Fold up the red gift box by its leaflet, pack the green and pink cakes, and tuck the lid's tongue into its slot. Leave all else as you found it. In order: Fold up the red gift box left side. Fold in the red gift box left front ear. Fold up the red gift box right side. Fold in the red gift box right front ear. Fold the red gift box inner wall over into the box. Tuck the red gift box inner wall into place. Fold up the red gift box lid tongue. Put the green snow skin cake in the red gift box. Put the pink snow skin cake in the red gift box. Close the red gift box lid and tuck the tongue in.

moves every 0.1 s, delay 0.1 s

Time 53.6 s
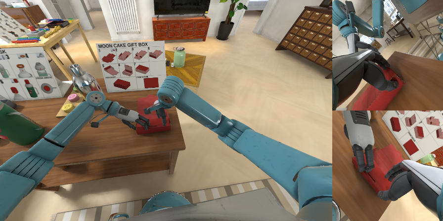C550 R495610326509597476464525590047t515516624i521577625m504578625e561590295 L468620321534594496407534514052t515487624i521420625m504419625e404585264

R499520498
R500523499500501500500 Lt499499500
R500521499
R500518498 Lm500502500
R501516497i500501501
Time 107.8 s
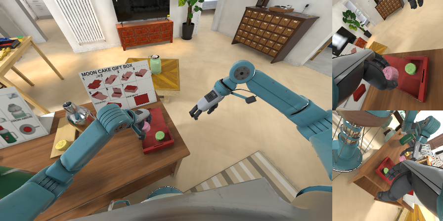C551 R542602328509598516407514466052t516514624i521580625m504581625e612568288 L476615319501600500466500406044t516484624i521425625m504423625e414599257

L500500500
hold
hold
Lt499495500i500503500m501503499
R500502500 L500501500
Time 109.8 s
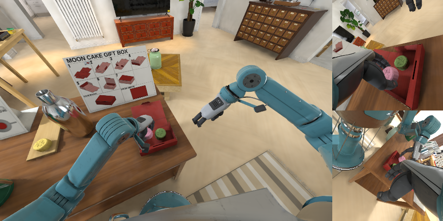C551 R543601318509598516407514466052t516514624i521580625m504581625e615570281 L479614309501600500465500406044t515484624i521426625m505424625e423605248

hold
hold
L499507499
L498517499
L498523499
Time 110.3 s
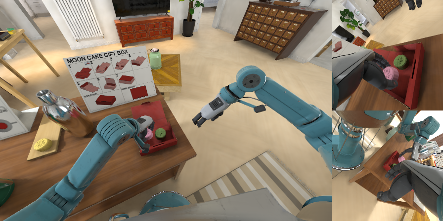C551 R543601318509598516407514466052t516514624i521580625m504581625e615570281 L478616310500600500466500406044t516484625i521426625m505424625e423605248

L499523499
L500519499
L500513500
L500507500
L500504500
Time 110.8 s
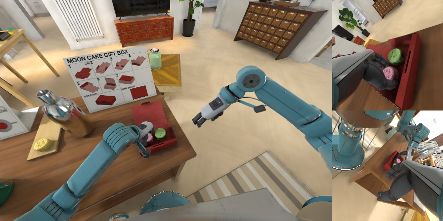C551 R543601318509598516407514466052t516514624i521580625m504581625e615570281 L478626309500600500465500406044t516484625i521426625m505424625e421607242

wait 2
Lt501495499m499502500
Lt500498500i500501500m500501500
Lt500501500i500499500m501500500
Lm501499500
Lt500502500i500498500m500498500
Lt500502500i500498500m500497500
Lt500504500i500496500m500496500
Lt500508500i500490500m500492500
Lt499512500i500486500m499487500
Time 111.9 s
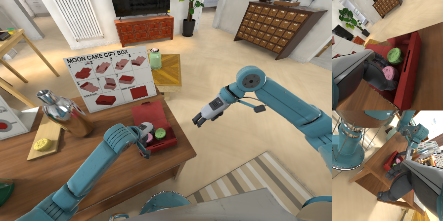C551 R543602318509598516407514466052t516514624i521580625m504581625e615570281 L478627309500600500466500406050t516487625i521423625m505420625e421607241

Lm499490500
hold
hold
hold
R494502497 L500493501
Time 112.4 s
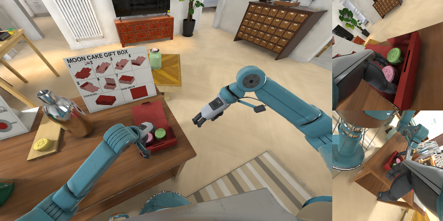C551 R543602318509598516407514466052t516514624i521580625m504581625e615570281 L478627309500600500466500406075t515499625i521409625m504408625e421607241

R484505492 L501482501t500499500
R477506488 L501467502
R475506485 L500452502499499500500
R476507485 L495457517498494500500e504481540
R476507485 L487476541495487501500e496472546
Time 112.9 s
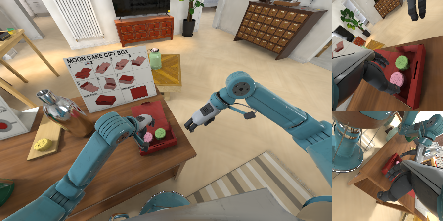C550 R534604312509598516407514466052t516514624i521580625m504581625e610574283 L478610311501600500467500406075t515498625i521409625m504408625e423605249

R475507485 L481490558493483501500e493465546
R476507486 L480492563494482501500e495461544
R477506485 L481492563495481501500e496456542
R477506486 L482493561494481501500e498451540
R483504490 L486495545496486500500e499461528
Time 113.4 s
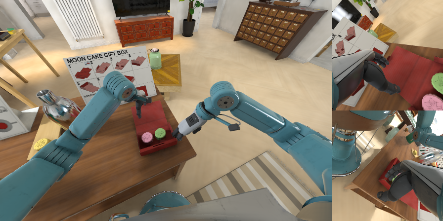C551 R521608304509598516407514466052t516514624i521580625m504581625e602581286 L468605341500599488498488401074t515498625i521409625m504408625e421586273

R492502495 L493497521499493500500
hold
hold
hold
hold
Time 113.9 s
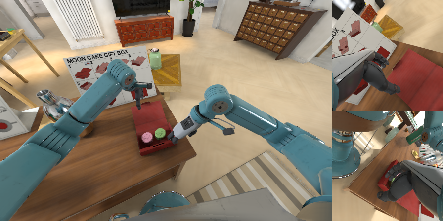C551 R518609302509598516407514466052t516514624i521580625m504581625e598583287 L466603349501599485508485401074t515498625i521409625m504408625e421576280

R501504501 L497508507t500498500i500504500m500503500
R501509501 L495516512t500497500i500506500m500505500
R500511501 L496523512t500497500m500505500
R500511501 L497526508t500497500i500504500m500505500
R500510500500499500500 L498527503t500497500m500504500
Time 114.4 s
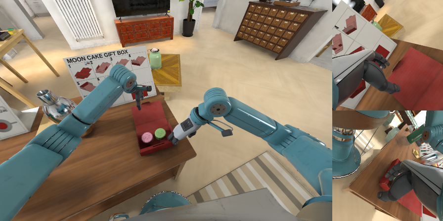C551 R518612303509598516407514466052t516514624i521580625m504581625e599584286 L464611353502599485508485401067t515495625i521414625m504413625e422577280

R500510500 L500524500t500497500
R501508500 L501518498t500497500
R501507500 L502511496t500497500
R501505500 L503506491t500497500i500504500m500502500
R501505501m500500501 L505500487t500499500i500501500m500501500
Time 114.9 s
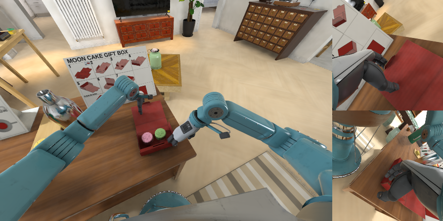C550 R518616303508598516407513465051t516514624i521580625m504580624e600585284 L464620352501599486508486401060t515491625i521416625m504416625e423581278

R502505501 L508486483500499500500t500497500i500502500m500501500
L510472479t500499500i500498500m500499500e493496501
L511465473502501500500
Rm500502502 L513465467503502501500
L516472462505503501500
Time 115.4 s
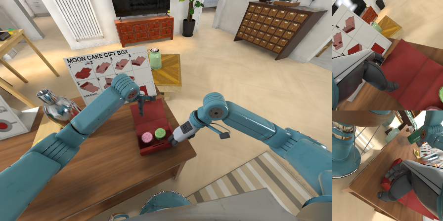C550 R518616303507598516407513465051t516514624i521580625m504579624e600585284 L469609341501599489507488401058t515489625i521416625m504417625e420582276

L517479460506505500500
Rm500502503 L518489460506505500500
L520497461505505500500
R502505501m501503503 L520503465503505500500
L518506469500505500500i500501500
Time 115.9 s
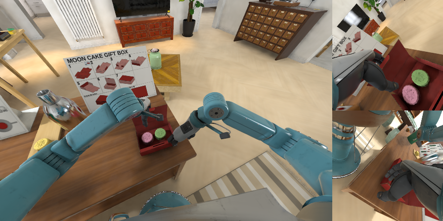C550 R518616303507598516407512465051t516514624i521580625m504579625e600585284 L479601320501600500499500400058t515489625i521416625m504416625e418586272

Rm501504502 L517509473499506500500e505507496
Rm500504502 L517511474500507500500i500502500
Rm500505502 L517512475501507500500
L516512477503507500500
L515512482508506499500
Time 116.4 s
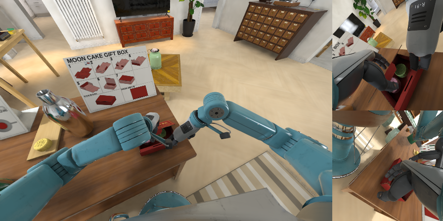C550 R518616303507598517407512465051t516514624i521580625m504579625e600585284 L488606306501600502488502401058t515489625i521416625m504416625e421591268

Rm500505502 L513512489511505498500
L508512496509503498500
Rm500506502 L503513501506501499500
L499512504503500499500
L498509505502500500500
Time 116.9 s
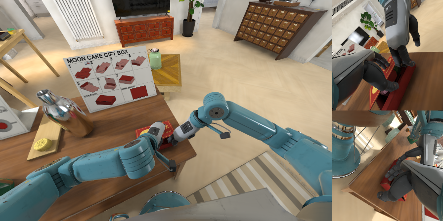C550 R518616303507598517407512465051t516514624i521580625m504579625e600585284 L493612303503599516482516403057t515489625i521417625m504416625e419595263

L498505506500500500500i500500501
Rm500506502 L499503505498500500500
L499502504
Rm500507502
hold
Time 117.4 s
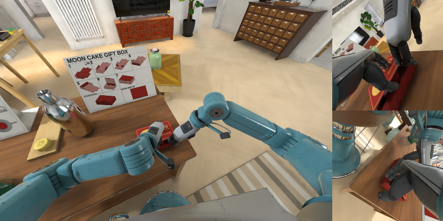C550 R518616303507598517407512465051t516514624i521580625m504580625e600585284 L492614305503599516482517403058t515490625i521417626m504416625e418595262

Li500500499
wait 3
Rm499507502 L500501501i499500500
hold
Rm500508502
Rm500508502
hold
Li501500500
L500502500498500500500
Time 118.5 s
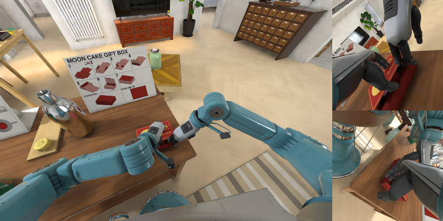C550 R518616303507598517407512465051t516514624i521580625m504580625e600585284 L492615305503599516482517403058t515490625i520417625m504416625e418595262

L500503501497500501500
L500502501497500501500
L499502502498500500500
Rm500508502 L499502501498500500500e499497503
hold
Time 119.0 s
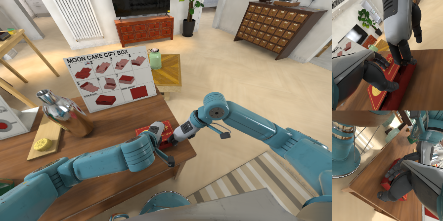C550 R518616303507598517407512465051t516514624i521580625m504580625e600585284 L492615305503599513482513402058t515490625i521417625m504416625e418595262

hold
Lt499500499
hold
L500501501m500501500
Lt499500500
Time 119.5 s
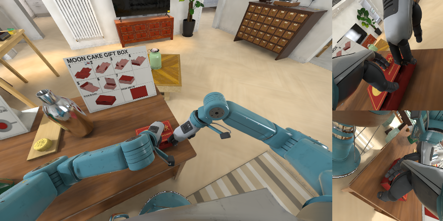C550 R518616303507598517407512465051t516514624i521580625m504580625e600585284 L492616305502599512482512402059t515490624i521417625m504416625e418594263

Rm500508503
L499501497497501501500
L497501491494502501500
L495501486492502501500
L493501485492502502500
L494502488494502502500
